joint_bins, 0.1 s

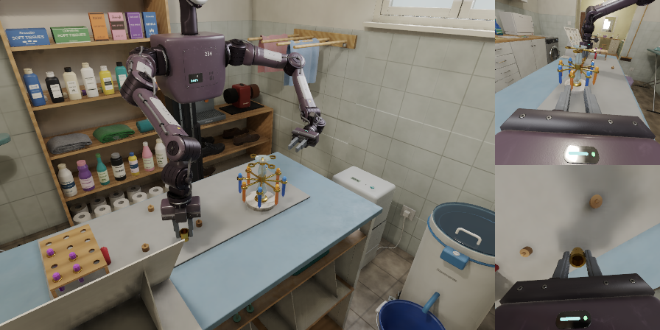R joints 87 28 -126 38 -63 27 -43, 624 -377 883, 0 0 -100, 49 87 0, 29. L joints 70 62 -114 83 21 52 -110, 536 189 975, 25 -95 -17, -97 -25 0, 25. Torso joints 791. Base. Camera 1290 -660 1521, -68 54 -49, 62 79 1

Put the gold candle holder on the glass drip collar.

135 130 128 144 127 124 119 44 128 128 128 128 128 128 128 58 128 128 128 128
